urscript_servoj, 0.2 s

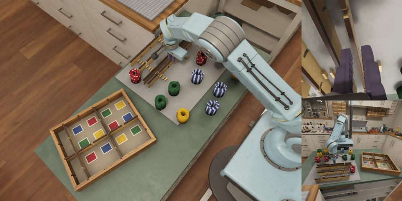R joints -8 55 -25 82 12 57 49, 659 -68 67, 0 0 -100, -100 0 0, 12. Torso joints 529. Base. Camera 259 443 910, 34 -29 -89, -75 -66 -7
servoj([-0.1378, 0.9575, -0.4349, 1.4327, 0.2060, 0.9995, 0.8551])
rq_move(213)
set_torso([0.529])
set_base([0.000, 0.000, 0.0000])

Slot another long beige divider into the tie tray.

servoj([-0.1328, 0.9787, -0.4261, 1.4342, 0.2224, 0.9721, 0.8565])
set_base([0.000, 0.000, -0.0002])
